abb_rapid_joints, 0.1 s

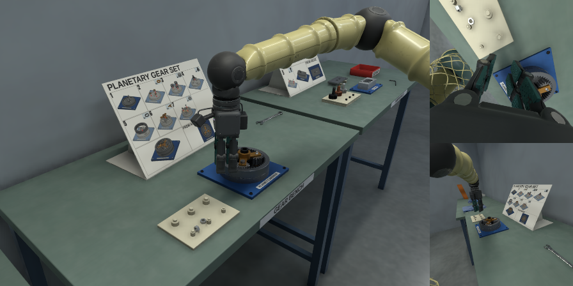R joints 113 25 75 101 109 82 30, 703 29 116, 0 -1 -100, 67 -75 0, 32. Torso joints 537. Base. Camera 292 634 530, 53 -72 -44, -81 -59 0
MoveAbsJ [112.9,25.2,74.9,101.2,109.4,81.9,30.0], vmax, fine, tool0;
g_MoveTo 32.3;
Set_torso [537.4];
Set_base [0.0,0.0,0.0];

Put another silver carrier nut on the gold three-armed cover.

MoveAbsJ [112.9,20.9,74.6,100.7,110.2,80.0,38.2], vmax, fine, tool0;
